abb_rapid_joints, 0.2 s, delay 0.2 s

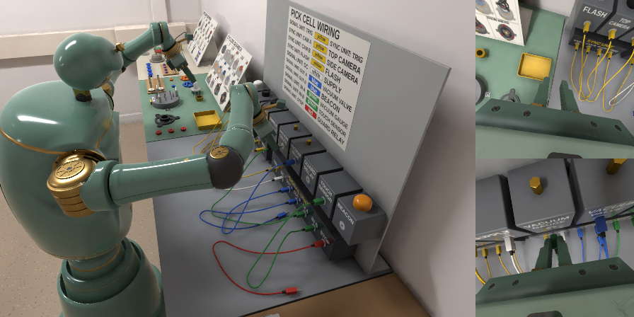R joints 110 18 -86 87 100 -103 101, 636 -53 175, 50 0 -87, 0 -100 0, 12. L joints 88 83 -41 126 129 -119 82, 455 383 256, 50 0 -87, 0 -100 0, 22. Torso joints 228. Camera 281 -844 742, 23 78 -58, 96 -29 0
T_ROB_R: MoveAbsJ [109.8,18.0,-86.5,86.7,100.4,-102.6,100.9], vmax, fine, tool0;
T_ROB_R: g_MoveTo 11.7;
T_ROB_L: MoveAbsJ [88.3,82.6,-41.1,126.1,129.0,-119.3,81.5], vmax, fine, tool0;
T_ROB_L: g_MoveTo 21.7;
Set_torso [227.7];

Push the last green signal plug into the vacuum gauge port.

T_ROB_R: MoveAbsJ [108.9,16.0,-85.6,80.7,99.1,-101.2,96.2], vmax, fine, tool0;
T_ROB_R: g_MoveTo 0.0;
T_ROB_L: MoveAbsJ [88.2,82.4,-41.1,125.9,128.8,-119.3,81.4], vmax, fine, tool0;
